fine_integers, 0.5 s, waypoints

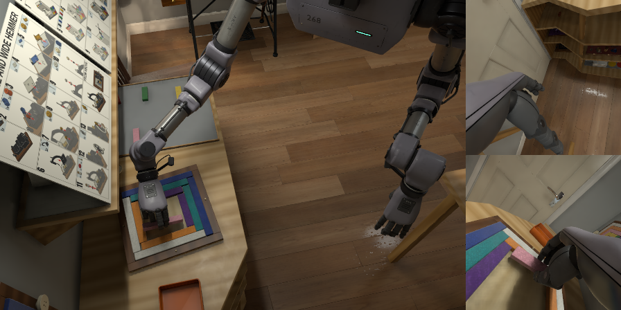R 552 -294 863, 31 16 -94, 60 74 32, 21, tips 15 27 125, 22 63 126, 5 63 125, -12 42 60, -27 39 54. L 224 299 916, -38 0 -92, -92 -1 38, 96, tips 15 12 123, 26 -105 124, 5 -106 125, -16 -106 122, -40 -102 103. Base. Camera 835 141 1881, -49 -29 -82, -48 87 -3
55216,-29443,86337,9947,27035,3770,2086,1524,2705,12465,2182,6264,12600,500,6318,12514,-1160,4186,5976,-2736,3863,5417,22377,29938,91554,20157,-19941,-4004,9600,1503,1198,12309,2592,-10543,12444,500,-10620,12530,-1612,-10635,12168,-3972,-10203,10318,0,0,0

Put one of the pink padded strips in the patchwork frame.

55484,-28834,86037,9641,27139,3882,624,1571,3357,12323,2188,5869,12495,500,6126,12447,-1149,4190,5967,-2735,3866,5409,22350,29922,91548,20151,-19934,-4001,9600,1500,1198,12309,2592,-10543,12443,500,-10620,12530,-1612,-10635,12168,-3972,-10203,10318,8,-14,0
